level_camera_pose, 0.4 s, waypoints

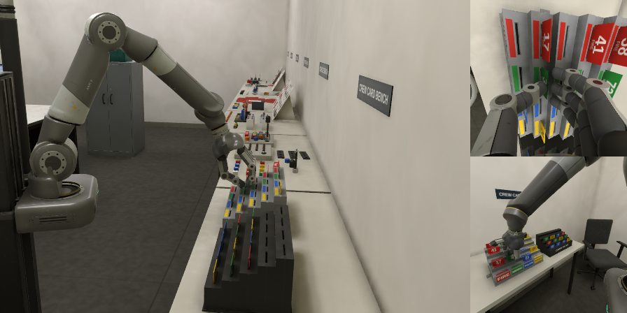R 43 451 1380, 45 89 -4, 89 -45 -7, 6, tips 0 -15 175, 30 14 178, 0 14 178, -30 14 178. Base. Camera 567, 1 26 97, 100 -2 0
R511613595545589496589455493006t500500500i500500500m500500500r500500500 B500500500

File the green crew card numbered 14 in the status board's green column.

R511604584545589496589455493010t500498500i500502500m500502500r500502500
